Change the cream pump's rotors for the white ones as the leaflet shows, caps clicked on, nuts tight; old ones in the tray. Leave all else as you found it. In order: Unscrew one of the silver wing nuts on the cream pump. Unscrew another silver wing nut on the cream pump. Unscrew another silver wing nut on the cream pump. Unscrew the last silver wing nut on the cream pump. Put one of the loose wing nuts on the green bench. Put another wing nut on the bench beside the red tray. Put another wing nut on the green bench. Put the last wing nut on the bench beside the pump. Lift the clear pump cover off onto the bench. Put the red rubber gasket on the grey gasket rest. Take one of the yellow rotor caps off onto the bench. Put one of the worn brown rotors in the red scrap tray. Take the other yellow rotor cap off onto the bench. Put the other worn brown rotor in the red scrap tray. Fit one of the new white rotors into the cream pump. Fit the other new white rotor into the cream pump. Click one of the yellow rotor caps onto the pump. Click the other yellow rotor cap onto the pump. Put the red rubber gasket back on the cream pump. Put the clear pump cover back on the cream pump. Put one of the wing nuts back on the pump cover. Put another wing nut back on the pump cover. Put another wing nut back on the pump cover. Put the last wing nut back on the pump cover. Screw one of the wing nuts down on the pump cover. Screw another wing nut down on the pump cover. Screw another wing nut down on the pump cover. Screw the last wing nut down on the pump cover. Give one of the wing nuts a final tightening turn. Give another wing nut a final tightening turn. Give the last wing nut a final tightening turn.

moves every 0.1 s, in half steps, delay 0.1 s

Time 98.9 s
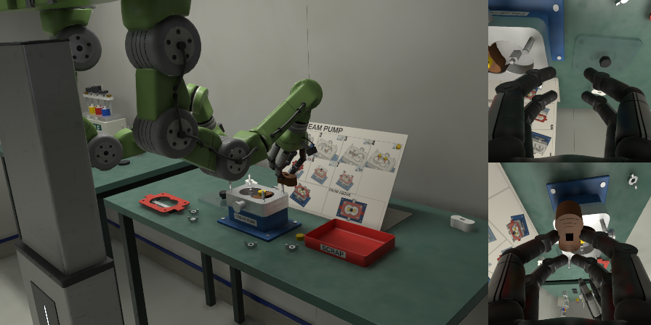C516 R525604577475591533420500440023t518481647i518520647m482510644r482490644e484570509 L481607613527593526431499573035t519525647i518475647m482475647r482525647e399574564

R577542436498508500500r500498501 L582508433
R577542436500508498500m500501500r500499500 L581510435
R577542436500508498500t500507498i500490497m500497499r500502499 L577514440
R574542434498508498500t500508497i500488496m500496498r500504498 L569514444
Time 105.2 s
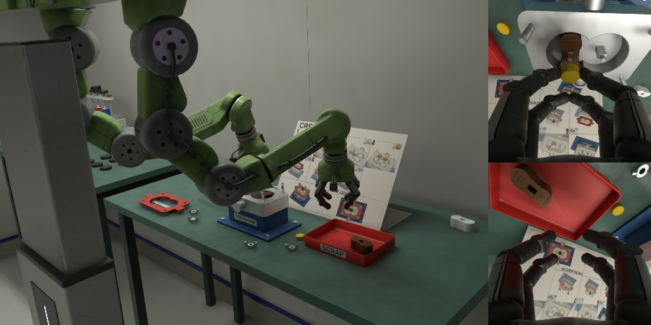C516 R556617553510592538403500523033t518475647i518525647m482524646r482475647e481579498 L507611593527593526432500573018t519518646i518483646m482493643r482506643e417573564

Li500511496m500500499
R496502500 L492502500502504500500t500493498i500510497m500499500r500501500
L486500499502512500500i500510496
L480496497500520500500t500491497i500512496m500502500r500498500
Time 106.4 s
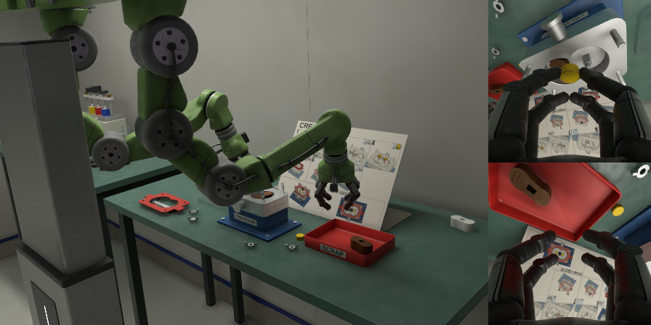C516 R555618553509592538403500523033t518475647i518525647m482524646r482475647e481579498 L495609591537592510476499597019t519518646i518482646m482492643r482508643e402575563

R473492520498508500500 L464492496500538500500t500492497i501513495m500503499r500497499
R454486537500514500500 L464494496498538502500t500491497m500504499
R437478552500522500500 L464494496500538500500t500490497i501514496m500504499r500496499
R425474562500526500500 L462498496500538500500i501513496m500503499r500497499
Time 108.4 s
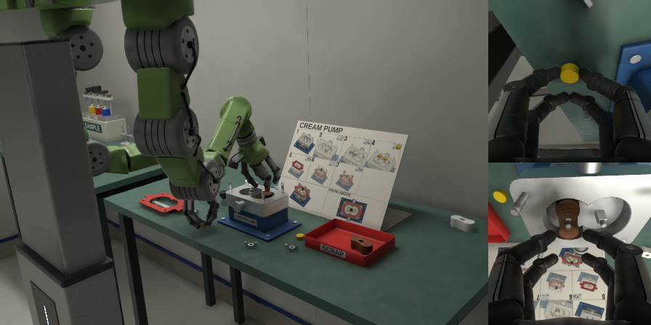C516 R508615593528593526432500573033t518475647i518525647m482524646r482475647e466581507 L460642586518592466588500547019t518517647i518482647m482492643r482508643e389576558

Lt500496499i500507498m500497501r500503501
hold
Lt500495498i500508497m500499500r500501500
Lm500501500r500499500
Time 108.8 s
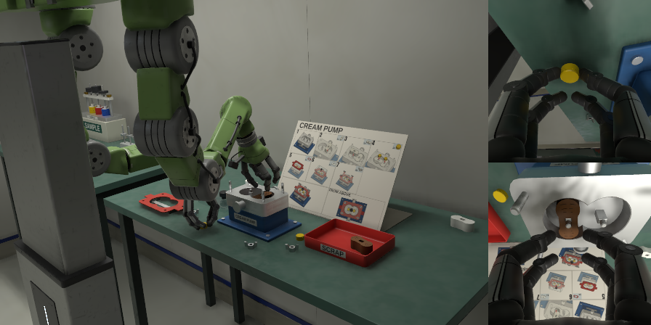C516 R508615593528593526432500573033t518475647i518525647m482524646r482475647e466581507 L460642586518592466588500547020t518518647i518482647m482489645r482511645e389577558

R500496496 L500496498
R500494496 L500494498t500494498i500508497r500498499
Lt500493498i500509497m500502499r500497499
Lr500498499
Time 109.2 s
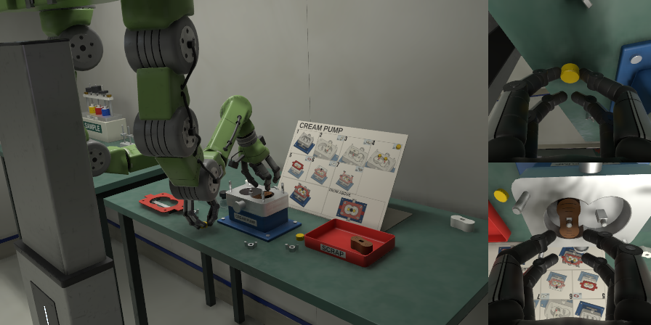C516 R508614593528593526432500573033t518475647i518525647m482524646r482475647e466581507 L460642586518592466588500547019t518518647i518483647m482490645r482510645e389576558

hold
hold
R500506498 L500506498i500508497r500501500
R498520496 L500518498t501494498m500499500
R498530496 L500518498t500497499i500504499
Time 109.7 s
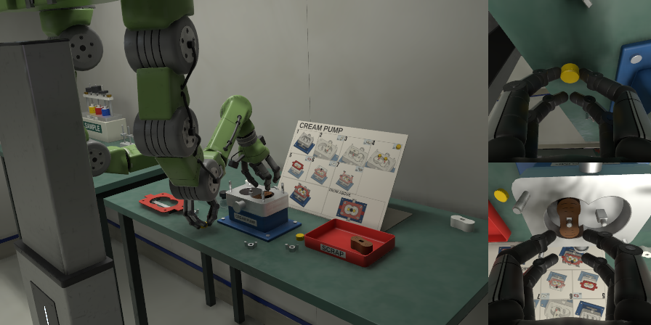C516 R508614593528593526432500573033t518475647i518525647m482524646r482475647e466581507 L460642586518592466588500547019t518518647i518483646m482491644r482508644e389577558

R498534498t500502500i500499500r500501500 Lt500501500i500501500m500499500r500499500
R498528498500500502500t500506500i500495500m500495500r500505500 Li500499500r500501500
R500518498 Lt500502500i500498500m500498500
R500508498t500505500i500495500m500495500r500505500 Lt500502500i500497500m500497500r500503500
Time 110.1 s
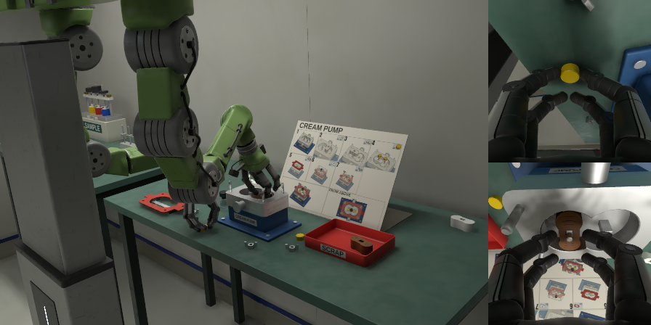C516 R508621593527593526432500573030t518478647i518524647m482524647r482477647e465582506 L460644586518592467588500547021t518519647i518482646m482490644r482509644e389577558

Rt500502499i500498499m500498500r500502500 Lt500504500i500496500m500496500r500504500
R498504498t500507497i500490496m500493497r500508497 L498498498t500509500i500490500m500488501r500513501
Rt500512495i500482493m500486494r500514495 L498490498t500510500i500489500m500488502r500513502
Rt500514495i500480493m500484494r500516494 L500478500m500490502r500511502
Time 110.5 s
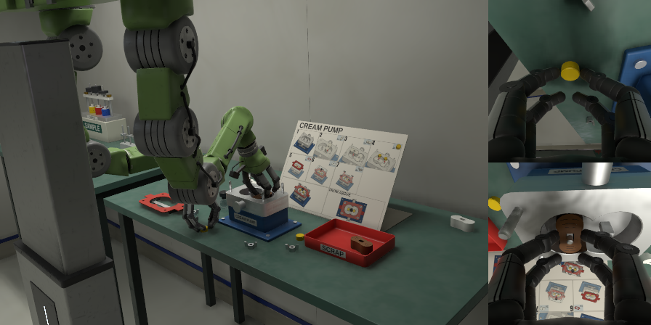C516 R508622593527593526432500573024t518481647i518521646m482518646r482482646e465583506 L460644586518592467588500547028t518523646i518478646m482485644r482514644e389577558

Rt500514495r500512495 L500466500t500501500i500499501m500494502r500507502
R498498498r500506498 L492468508i500501500m500495501r500505501
R498492498t500512495i500483494m500498499r500502499 L481478525
R498480498t500509497i500487496m500502501r500498501 L471480548500502500500
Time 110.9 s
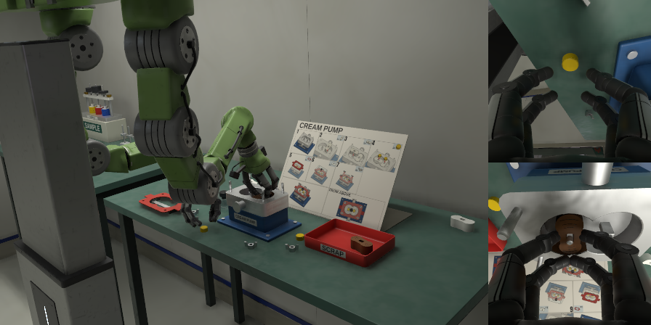C516 R508622593527593526432500573022t518482646i518520646m482506641r482494641e465583506 L459639587518592467588500547041t518528646i518471647m482475646r482525646e389576558

R498470498t500505499i500493498m500507503r500493503 L459478564500504502500r500502500
R498462498t500504499i500495499m500509503r500492503 L452478577502506502500m500499500r500501500
R498456500 L448482583502506500500
R498458500 L447488587500506500500
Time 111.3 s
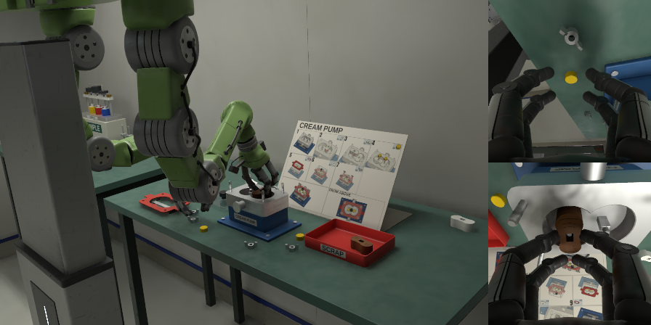C516 R508617592527593526432499573023t518481647i518520646m482512644r482488644e466582506 L452634600518593466589499545039t518528647i518472646m482473647r482528646e392574560

R500470500t500506498i500493498m500500501r500499500 L445492589500506502500
R500484498t500507497i500490497m500497499r500503499 L443494589
Rt500509497i500488496m500494498r500505498 L443494591502504502500
Rt500509497i500487496m500494498r500506498 L445492591502506502500
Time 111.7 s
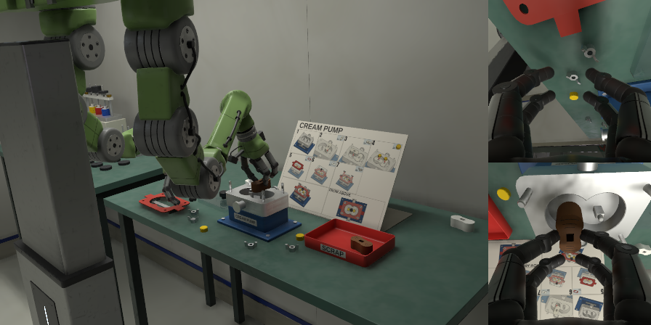C516 R508610593527593526432499573023t518482647i518520647m482514645r482486645e466580508 L440633619517592465591499542039t518528647i518472646m482472647r482528646e396571570

Rt500510497i500485495m500495498r500505498 L445492589502506502500
Rt500509497i500486495m500497499r500503499 L447494585502506502500
Ri500487496m500499500r500501500 L450496581
Rt500507497i500488496m500502501r500498501 L458494566502504502500
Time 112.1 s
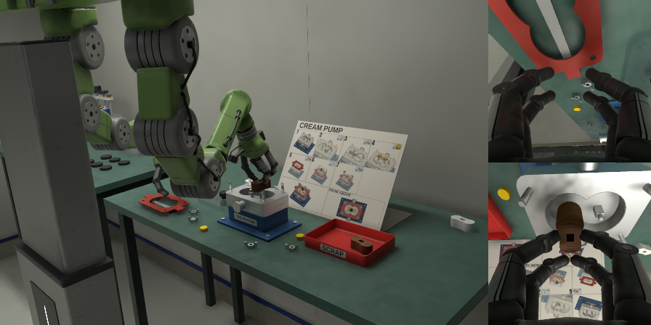C516 R508610593527593526432500573022t518482647i518520647m482508642r482492642e466580508 L428632638515592465592499539039t518528647i518472646m482472647r482528646e398567586

R500498498t500507498i500490497m500503502r500497502 L469494548
Rt500506498i500491497m500504501r500496501 L481496527502502500500
Rm500503501r500497501
Rt500506498i500492498m500503501r500497501
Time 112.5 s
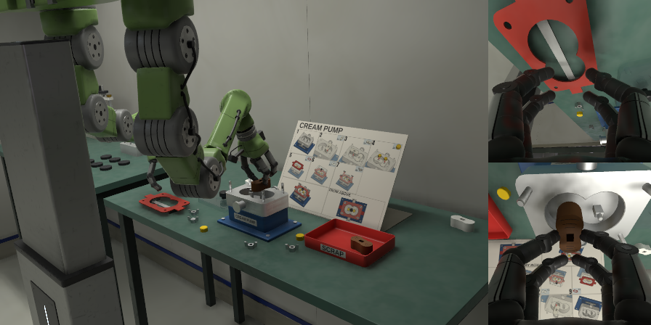C516 R508610593527593526432500573023t518482647i518520647m482511644r482489644e466580508 L421631650515592464593499537039t518528647i518472646m482472647r482528646e398564596

Ri500492497
Ri500490497m500499500r500501500 L500498498
Rt500507498
R502496496m500499499
